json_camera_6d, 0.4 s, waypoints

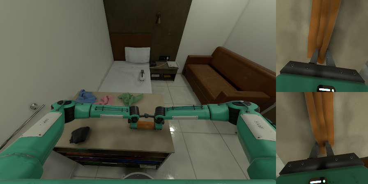R 143 278 742, 0 68 73, 4 -73 68, 24. L -28 274 746, 0 68 73, -5 73 -68, 25. Base. Head 0 42. Camera 1521, 0 -74 -67
{"right": {"position": [0.143, 0.278, 0.742], "rotation": [-0.999, -0.032, 0.024, 0.040, -0.733, 0.679], "gripper": 0.024}, "left": {"position": [-0.028, 0.274, 0.746], "rotation": [0.999, 0.036, -0.029, -0.046, 0.733, -0.678], "gripper": 0.025}, "base": [0.000, 0.000, 0.000], "head": [0.001, 0.734]}

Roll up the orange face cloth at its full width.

{"right": {"position": [0.145, 0.276, 0.748], "rotation": [-0.999, -0.031, 0.026, 0.040, -0.731, 0.681], "gripper": 0.011}, "left": {"position": [-0.028, 0.272, 0.752], "rotation": [0.999, 0.037, -0.027, -0.045, 0.730, -0.682], "gripper": 0.012}, "base": [0.001, 0.000, 0.000], "head": [0.003, 0.734]}
